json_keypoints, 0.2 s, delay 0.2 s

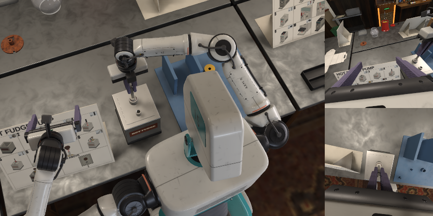R 452 76 264, 0 0 -100, -7 -100 0, 11. L 404 352 386, 78 -16 -61, -20 -98 0, 128. Base. Camera -189 240 1460, 39 -18 -90, -42 -91 -1
{"right": {"points": [452.3, 76.3, 384.4, 453.2, 91.6, 264.4, 450.9, 60.7, 264.4]}, "left": {"points": [311.2, 371.1, 459.7, 389.7, 279.6, 386.6, 419.1, 424.7, 386.4]}, "base": [0.0, 0.0, 0.000]}

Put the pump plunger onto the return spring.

{"right": {"points": [451.6, 77.1, 381.9, 452.3, 86.9, 261.9, 450.8, 67.0, 261.9]}, "left": {"points": [310.9, 371.2, 459.9, 389.4, 279.7, 386.8, 418.7, 424.8, 386.6]}, "base": [0.1, 0.0, 0.000]}
